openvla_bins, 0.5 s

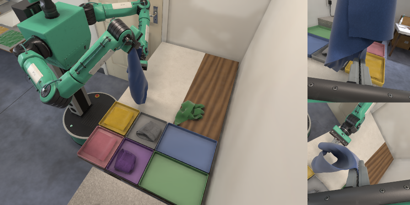R -81 -284 903, 25 -4 97, 62 -76 -19, 2. L -113 -164 1162, -15 89 -42, -99 -12 10, 2. Base. Camera 1013, 0 -61 -79

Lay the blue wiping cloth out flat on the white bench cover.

114 134 141 125 154 170 0 142 85 142 165 152 126 1 128 128 128
